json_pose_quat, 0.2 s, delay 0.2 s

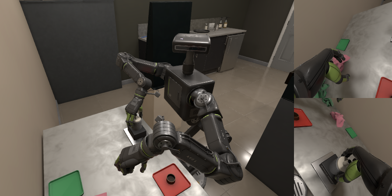R 363 52 928, 0 -1 -100, 84 54 -1, 65, tips 15 7 124, 24 87 126, 6 87 126, -10 40 66, -22 39 60. L 470 385 999, 0 0 -100, -88 47 0, 50, tips 16 -14 124, 24 -80 125, 6 -80 125, -10 -40 66, -22 -39 60. Base. Camera 542 741 1523, -29 -80 -53, -94 34 -1
{"right": {"position": [0.363, 0.052, 0.928], "rotation": [0.002, 0.479, 0.878, -0.006], "gripper": 0.065, "thumb": [0.015, 0.007, 0.124], "index": [0.024, 0.087, 0.126], "middle": [0.006, 0.087, 0.126], "ring": [-0.010, 0.040, 0.066], "little": [-0.022, 0.039, 0.060]}, "left": {"position": [0.470, 0.385, 0.999], "rotation": [0.001, 0.517, -0.856, 0.002], "gripper": 0.050, "thumb": [0.016, -0.014, 0.124], "index": [0.024, -0.080, 0.125], "middle": [0.006, -0.080, 0.125], "ring": [-0.010, -0.040, 0.066], "little": [-0.022, -0.039, 0.060]}, "base": [0.000, 0.000, 0.000]}

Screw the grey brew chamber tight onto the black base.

{"right": {"position": [0.364, 0.052, 0.927], "rotation": [-0.002, 0.170, 0.985, -0.001], "gripper": 0.052, "thumb": [0.015, 0.013, 0.125], "index": [0.024, 0.080, 0.126], "middle": [0.006, 0.078, 0.126]}, "left": {"gripper": 0.051, "middle": [0.006, -0.079, 0.125], "little": [-0.022, -0.040, 0.059]}}
